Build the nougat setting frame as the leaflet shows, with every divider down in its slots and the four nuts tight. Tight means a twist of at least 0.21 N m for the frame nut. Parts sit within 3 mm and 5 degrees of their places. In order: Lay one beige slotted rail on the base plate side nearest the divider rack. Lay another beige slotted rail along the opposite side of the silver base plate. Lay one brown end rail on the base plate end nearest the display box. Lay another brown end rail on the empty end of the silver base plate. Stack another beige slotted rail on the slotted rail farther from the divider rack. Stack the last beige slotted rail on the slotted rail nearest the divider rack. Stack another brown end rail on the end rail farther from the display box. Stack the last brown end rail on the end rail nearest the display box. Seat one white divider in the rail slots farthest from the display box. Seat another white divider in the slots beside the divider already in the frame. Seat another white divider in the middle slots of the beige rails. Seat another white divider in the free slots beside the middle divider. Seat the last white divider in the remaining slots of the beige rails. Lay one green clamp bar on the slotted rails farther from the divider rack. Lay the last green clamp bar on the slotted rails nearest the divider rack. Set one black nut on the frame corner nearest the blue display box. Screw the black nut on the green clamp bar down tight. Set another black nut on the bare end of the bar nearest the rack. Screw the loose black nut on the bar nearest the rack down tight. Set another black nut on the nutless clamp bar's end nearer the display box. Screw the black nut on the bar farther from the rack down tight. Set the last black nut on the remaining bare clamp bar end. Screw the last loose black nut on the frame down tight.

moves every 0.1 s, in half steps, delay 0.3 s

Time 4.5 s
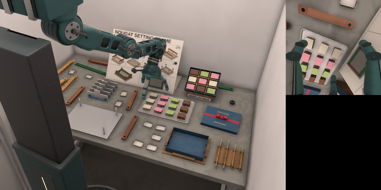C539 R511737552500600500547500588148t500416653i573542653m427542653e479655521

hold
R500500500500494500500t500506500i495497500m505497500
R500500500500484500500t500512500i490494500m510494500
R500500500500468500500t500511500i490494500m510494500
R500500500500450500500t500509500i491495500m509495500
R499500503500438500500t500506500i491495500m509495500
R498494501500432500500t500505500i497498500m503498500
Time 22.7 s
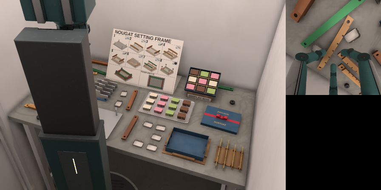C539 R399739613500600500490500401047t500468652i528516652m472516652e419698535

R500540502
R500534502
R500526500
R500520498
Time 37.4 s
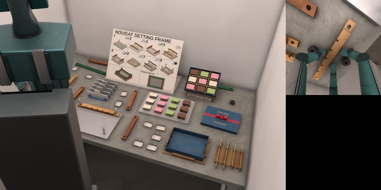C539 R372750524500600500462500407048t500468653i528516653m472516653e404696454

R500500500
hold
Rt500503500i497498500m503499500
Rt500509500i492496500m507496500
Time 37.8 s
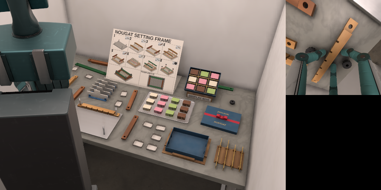C539 R372751524500600500462500407048t500468653i528516653m472516653e404696454

Rt500513500i489494500m511494500
Rt500503499i497498499m503498499
Rt500506497i492495496m508495496
Rt500511495i487493494m512493494
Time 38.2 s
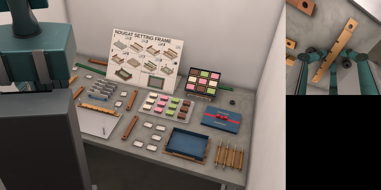C539 R372751524500600500462500407034t500475653i522513653m478513653e404696454

R500498500t500513495i487492494m513492494
R500484500t500514495i491494496m509494496
R502468498t500513495i492495496m508495496
R507452497
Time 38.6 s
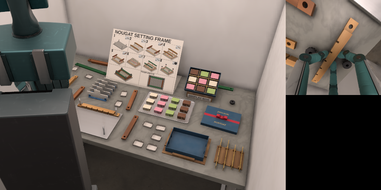C539 R372751524500600500462500407023t500475653i515509650m485509650e404696454

R514442493
R523440487
R533448481
R543460473
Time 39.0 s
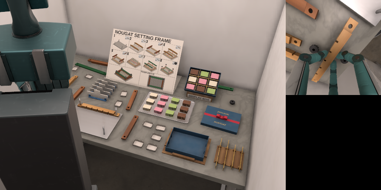C539 R374742523499600500462500407022t500475653i514508649m486508649e405696454

R554470469
R570482461
R584490453500498498500
R591494449
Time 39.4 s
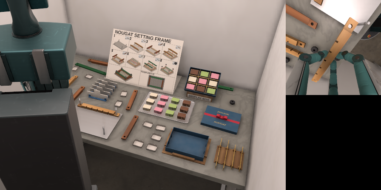C539 R383733518499600500462500407022t500475653i514508649m486508649e409700450

R596496448498498500500
R596498448498498500500
R592500447
R587500450
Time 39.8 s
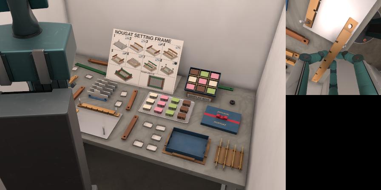C539 R402731507499600500463500407022t500475653i514508649m486508649e420705438

R580500453
R566502460500498498500
R552506469
R543508475
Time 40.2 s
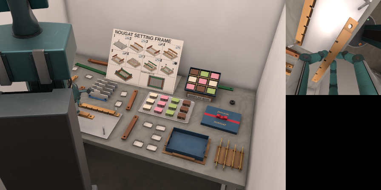C539 R421731496499600500464500407022t500475653i514508649m486508649e428708425

R535510479
R521512488
R509512496
R502508500
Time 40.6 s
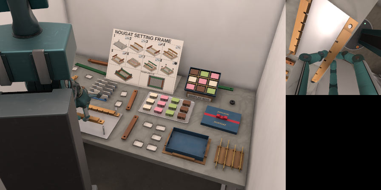C539 R431732490500600501465501406022t500475653i514508649m486508649e430709417

hold
R500500500
hold
R500500498
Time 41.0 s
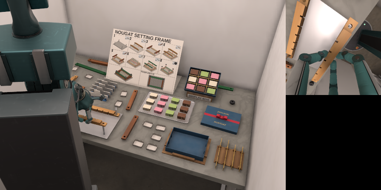C539 R432734490500600500465500406022t500475653i514508649m486508649e430709416

R501502496504500501500
R499504494510500500500
R499504496510500500500
hold
R500504500
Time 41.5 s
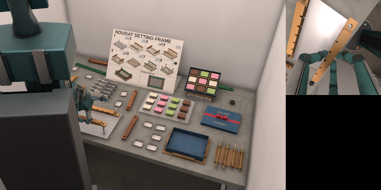C539 R432735489500600504465503406022t500475653i514508649m486508649e431709412

R500508500
R500510500
R500508500
R500504500
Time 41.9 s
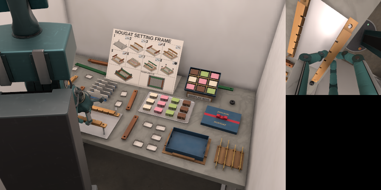C539 R432736489500600506465506407022t500475653i514508649m486508649e431709410

hold
hold
R500512498
R498524498
R499538496502500500500
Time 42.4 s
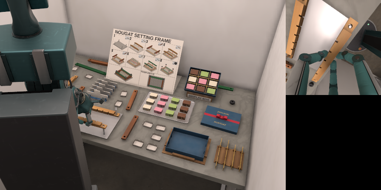C539 R432737489500600506465505407022t500475653i514508649m486508649e431709410

R497544495
R497540493
R499530496
R499520496
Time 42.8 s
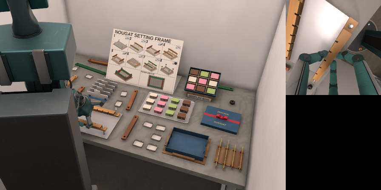C539 R432743489500600507465506407021t500474653i514508649m486508649e431708406

R498514498
R498508498
hold
hold
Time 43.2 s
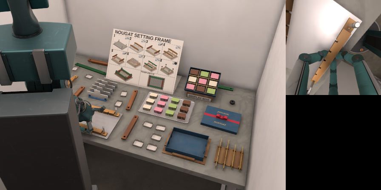C539 R432749488500600507465507407020t500474653i512507649m488507649e432708404

Rt500513495i496498498m504498498
Rt500506497i504502501m496502501
Rt500497499i512507503m488507503
Rt500495500i515509504m485509504
Rt500495500i513507503m487507503
Rt500496500i511506503
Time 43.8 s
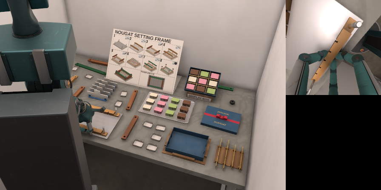C539 R432749489500600507465507407023t500473653i514508649m486508649e432708404

Rt500499500i510506502m495503501
hold
R500496498i509505503m499500500
R500484498i509505503m501499500
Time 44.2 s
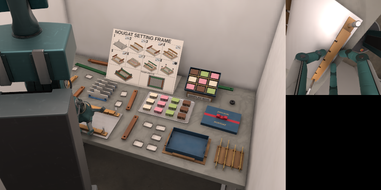C539 R432749488500600507465507407045t500467653i524514651m472516652e432708404

R498470502i502501501
R494460501i497498499
R482460498502510500500i495497499
R466466496503524503500
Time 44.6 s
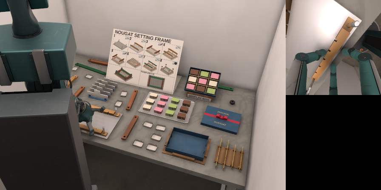C539 R432747488500600507465506407052t500468653i533519654m471517653e432708405

R448476492505540507500
R435484487506554512500
R429492486506558512500
R429496488504556511500
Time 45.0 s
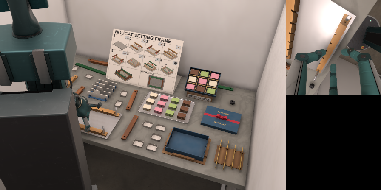C539 R426739487499600509454508412048t500468653i529517653m472516653e433708408

R441498491502542511500
R457498492500526508500
R474498496499512504500
R488500497
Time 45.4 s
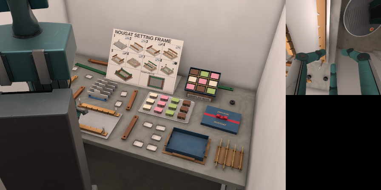C539 R411737485496599515422506438048t500468653i528516653m472516653e431709415

R498500500
hold
hold
B500500503
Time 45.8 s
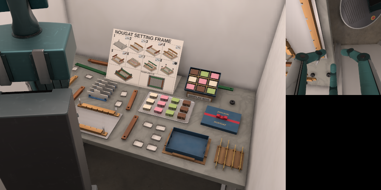C539 R407737484495599515417504445048t500468653i528516653m472516653e430709417

B500500512
B500500524
B500500537
R498500499 B500500549
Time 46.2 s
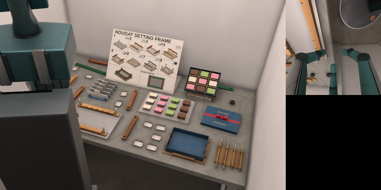C539 R406737484494599515417504444048t500468653i528516653m472516653e430709417

B500500559
B500500566
B500500571
B500500575
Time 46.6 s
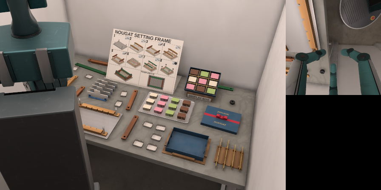C539 R396737480493599514425504434048t500468653i528516653m472516653e427709417

R498500499 B500500577
B500500577
B500500574
B500500569
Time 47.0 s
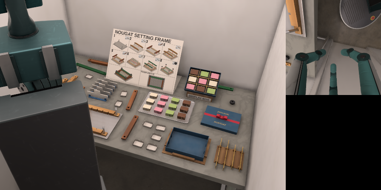C539 R379737470490599512441504420048t500468653i528516653m472516653e423709415

B500500561
R501500501 B500500552
B500500541
B500500530
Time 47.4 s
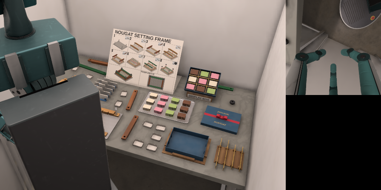C539 R364737457488599510459504409048t500468653i528516653m472516653e419709413

B500500517
R501500502 B500500505
B504500494
B510500484
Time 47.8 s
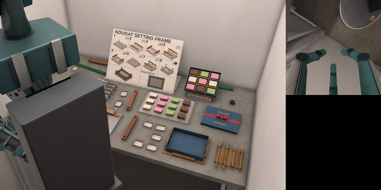C539 R357737449487599508470504405048t500468653i528516653m472516653e417709412

B516500474
R498502504 B522499465
B528499457
B533499451
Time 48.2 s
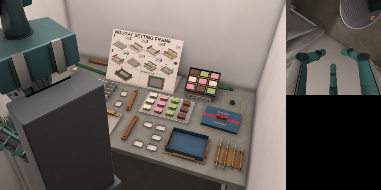C539 R357737453487599509468504405048t500468653i528516653m472516653e416709415

B537498444
R500500503 B542498436
B546497432
B549497427
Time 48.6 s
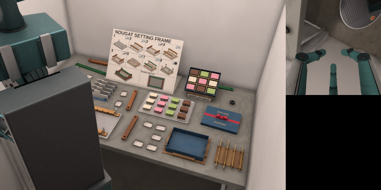C539 R357737472488599510456504410048t500468653i528516653m472516653e410709428

R500502503500502500500 B551496423
B553496420
B554496419
B555496418
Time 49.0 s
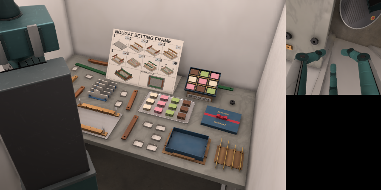C539 R362737502490599513438504422048t500468653i528516653m472516653e405709449

B555495418
B555496419
B553496423
B551496425
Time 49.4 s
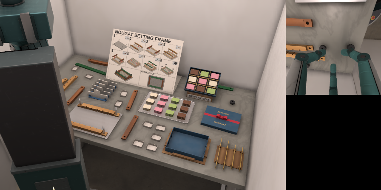C539 R376737535494599515420504440048t500468653i528516653m472516653e404709473

R502498498 B548496429
B545497435
B541497441
B536497446
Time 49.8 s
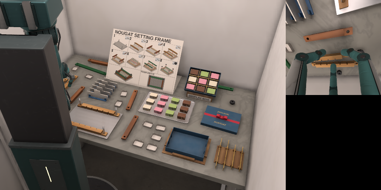C539 R397737563498599516408504461048t500468653i528516653m472516653e409709495

B531498453
B526498463
B521498471
B515499479
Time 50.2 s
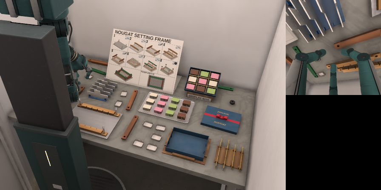C539 R417737580500599516403504478048t500468653i528516653m472516653e416709510

R498500498 B509499487
R496500499500498500500
hold
hold
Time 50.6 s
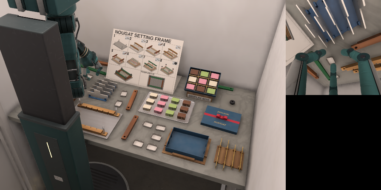C539 R427737587501599516401504485048t500468653i528516653m472516653e420709516

hold
hold
hold
hold
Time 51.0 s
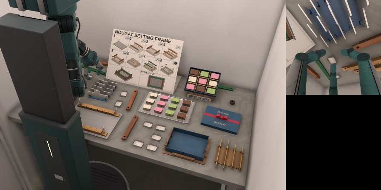C539 R427737587501599516401504485048t500468653i528516653m472516653e420709516

hold
R498500500 B500500500
R495502513t500494500i505503500m495503500
R490502529498500500500t500489500i509505500m490506500
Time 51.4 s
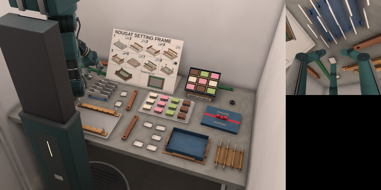C539 R427737587501599516401504485048t500468653i528516653m472516653e420709516

R481502553494500501500t500484500i513508500m486508500
R478502575492500500500t500487500i512507500m488507500
R478500591488498501500
R482500601488498501500
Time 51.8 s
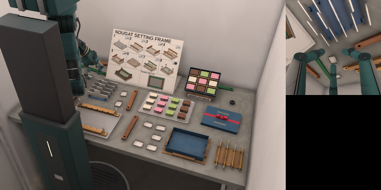C539 R426737591501599515401503485063t500460653i534520653m466520653e418708523

R490500601488500501500
R497498595490500500500
R506496579492500502500
R512498561496500501500
